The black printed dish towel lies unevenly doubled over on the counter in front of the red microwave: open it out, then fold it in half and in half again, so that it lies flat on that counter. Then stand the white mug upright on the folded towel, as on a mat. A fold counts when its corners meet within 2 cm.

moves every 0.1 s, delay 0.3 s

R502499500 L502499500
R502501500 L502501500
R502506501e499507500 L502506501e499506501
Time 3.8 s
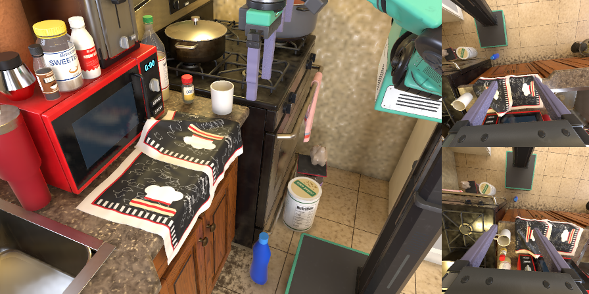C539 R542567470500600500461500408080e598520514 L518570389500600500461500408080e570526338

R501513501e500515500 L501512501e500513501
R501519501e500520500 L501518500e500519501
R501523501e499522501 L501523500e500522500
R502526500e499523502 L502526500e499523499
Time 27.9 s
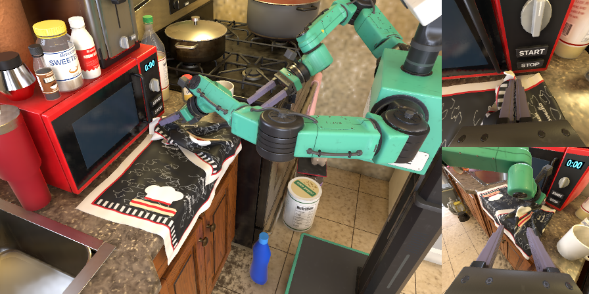C539 R523622458420549466461500592050e613571533 L452642467424557532539500592002e531594385

hold
L502497500
L504489502
L506481506
R501499499 L508482511
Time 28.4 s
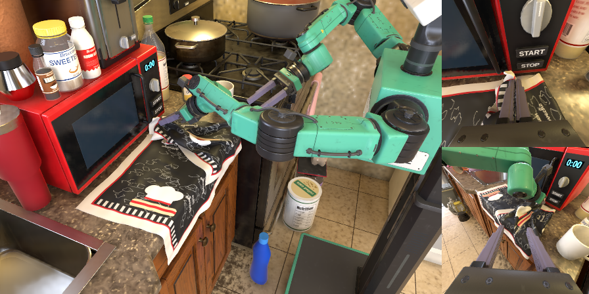C539 R523622458420549466461500592050e614571533 L452642467424557532539500592002e531594385

L510487517e500491516
L512494524e501494521
L513499528
L511505524
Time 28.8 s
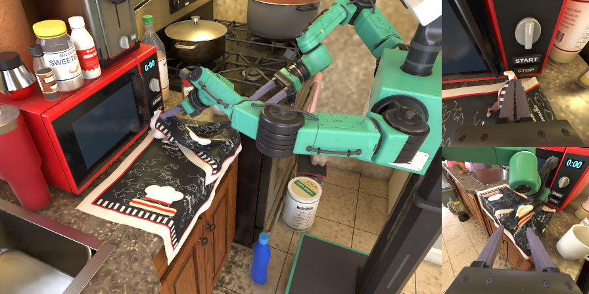C539 R523622458420549466461500592050e613571533 L454636470425557532539500592002e531592386

L508508516
L506513509
L504516505500501500500
L503510502
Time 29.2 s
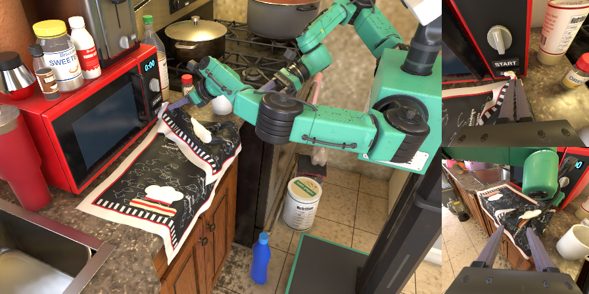C539 R523622458420549466461500592050e613571533 L458636480425557532539500592002e531590395

L501503500
L501500499
hold
hold
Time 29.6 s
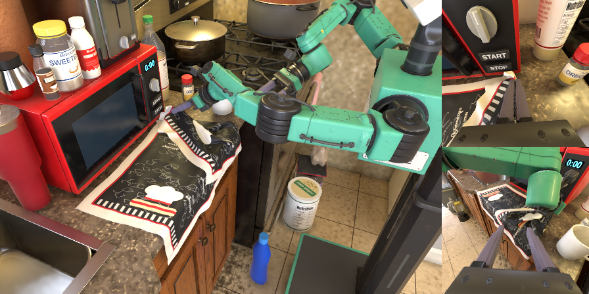C539 R523622458420549466461500592050e613571533 L460642484425557532540500592002e532593398

hold
hold
L501499498
hold
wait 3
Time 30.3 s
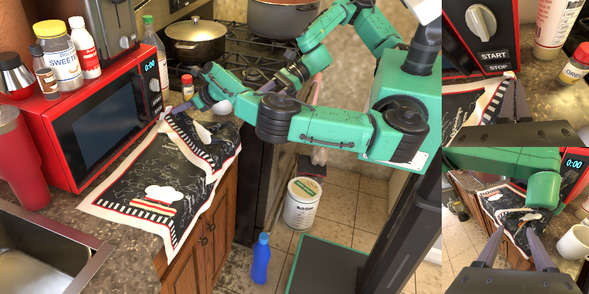C539 R523622458420549466461500592050e613571533 L460642483425557532540500592002e532593398

L501499500500499500540
L501498500500499500540
L504492497501500500540
L508485495501500500527
L509481492500500500500
L507482490
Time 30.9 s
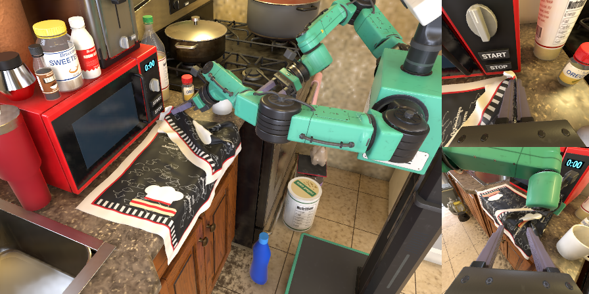C539 R523622458420549466461500592050e613571533 L460641483425558532539500592033e532592397

L501490486
L494496479
L489499469
L486500464
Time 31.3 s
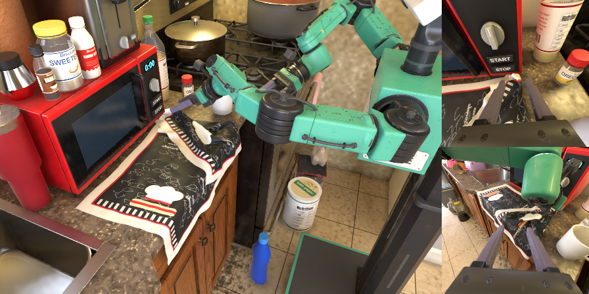C539 R523622458420549466461500592050e613571533 L463634480425557532539500592044e531589392

L491500475
L498499491
hold
hold
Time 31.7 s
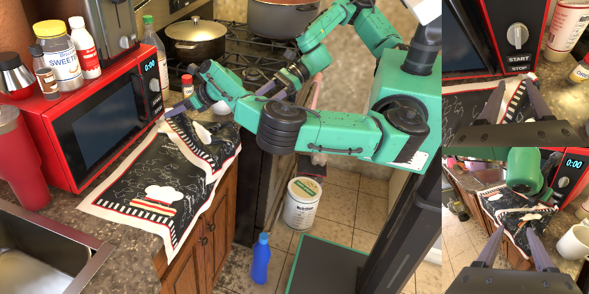C539 R523622458420549466461500592050e613571533 L457634467425557532539500592044e531590382

hold
hold
L495507500500513500500
L489515502500526500500
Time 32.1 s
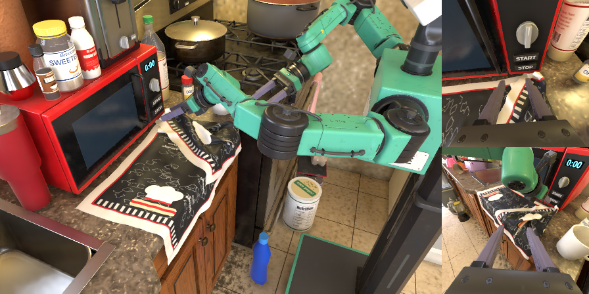C539 R523622458420549466461500592050e613571533 L457634467425558532539500592044e531590381

L486516501500526500500
L486514501501520501500
L489513503501513501500
L492513505
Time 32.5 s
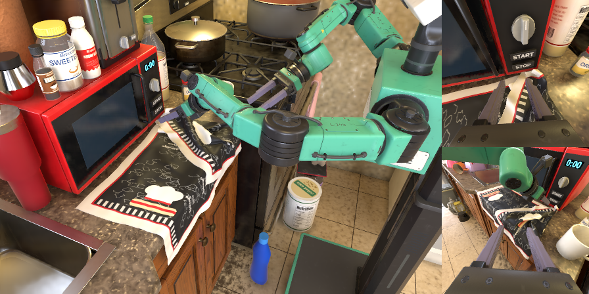C539 R524622458420549466461500592050e613571533 L455638468432558545555500583044e531593378

L495512505
L498509505501500501497
L500505504
L502501503500500501487
